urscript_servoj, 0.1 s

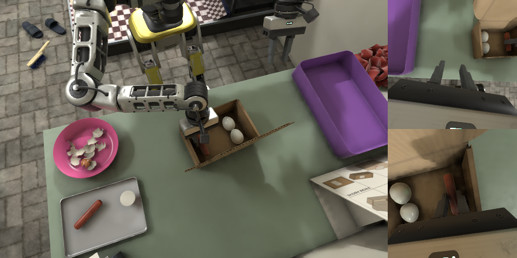R joints 74 28 -77 96 60 -89 65, 509 -89 840, 30 0 -95, 1 -100 0, 21. L joints 55 63 -32 138 74 -99 47, 391 227 981, 51 -13 -85, -25 -97 0, 36. Torso joints 331. Base. Camera 674 -220 1498, -30 18 -94, 41 91 4
servoj([1.2859, 0.4856, -1.3484, 1.6836, 1.0483, -1.5535, 1.1289]) # right
rq_move(207) # right
servoj([0.9655, 1.0960, -0.5538, 2.4066, 1.2828, -1.7197, 0.8138]) # left
rq_move(172) # left
set_torso([0.331])
set_base([0.000, 0.000, 0.0000])

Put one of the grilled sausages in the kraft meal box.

servoj([1.2754, 0.4886, -1.3860, 1.6749, 1.0341, -1.5100, 1.1385]) # right
rq_move(213) # right
